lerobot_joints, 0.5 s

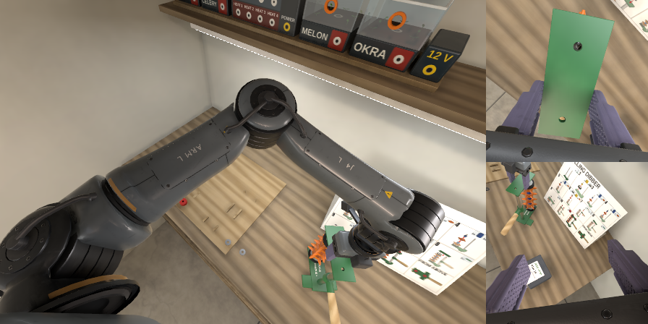R joints 145 64 -132 81 -64 55 -150, 542 -398 553, 30 66 -69, 94 -10 32, 94. L joints 102 10 -112 87 -71 13 40, 500 35 244, -1 0 -100, 80 -60 0, 56. Torso joints 674. Base. Camera 199 63 840, 32 52 -79, 85 -53 0
{"right_j1.pos": 144.8, "right_j2.pos": 64.3, "right_j3.pos": -131.8, "right_j4.pos": 80.8, "right_j5.pos": -64.0, "right_j6.pos": 54.6, "right_j7.pos": -150.2, "right_grip.pos": 100, "left_j1.pos": 101.6, "left_j2.pos": 10.4, "left_j3.pos": -111.8, "left_j4.pos": 87.2, "left_j5.pos": -70.9, "left_j6.pos": 12.6, "left_j7.pos": 39.7, "left_grip.pos": 59, "t1.pos": 673.8, "forward.pos": 0.0, "left.pos": 0.0, "turn_left.pos": 0.0}

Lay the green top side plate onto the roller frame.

{"right_j1.pos": 144.8, "right_j2.pos": 64.3, "right_j3.pos": -131.8, "right_j4.pos": 80.8, "right_j5.pos": -64.0, "right_j6.pos": 54.6, "right_j7.pos": -150.2, "right_grip.pos": 100, "left_j1.pos": 101.2, "left_j2.pos": 9.4, "left_j3.pos": -111.9, "left_j4.pos": 86.0, "left_j5.pos": -70.9, "left_j6.pos": 12.6, "left_j7.pos": 39.6, "left_grip.pos": 44, "t1.pos": 673.9, "forward.pos": 0.0, "left.pos": -0.1, "turn_left.pos": 0.0}
